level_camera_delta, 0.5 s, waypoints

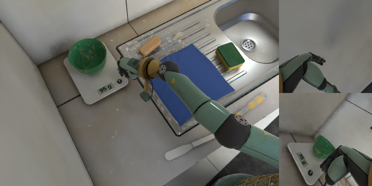R -70 640 366, -32 94 13, -74 -33 59, 0, tips 18 37 67, 15 39 104, 5 36 62. L 156 441 -261, 0 100 0, 86 0 52, 81, tips 13 10 103, 18 -89 104, 3 -89 105. Camera 1519, -2 91 42, 100 2 0

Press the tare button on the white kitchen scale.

R491525504t500500500i500500500m500500500 L500501500
